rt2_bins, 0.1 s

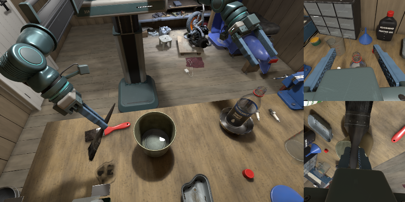R 926 -61 1130, 23 47 -85, -83 -36 -42, 17. L 819 475 1231, 84 34 -43, 36 -93 -2, 80. Camera 1151 79 1514, -60 5 -80, 13 99 -3

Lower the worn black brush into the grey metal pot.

0 128 139 131 136 134 119 254 128 128 128 128 128 128 0
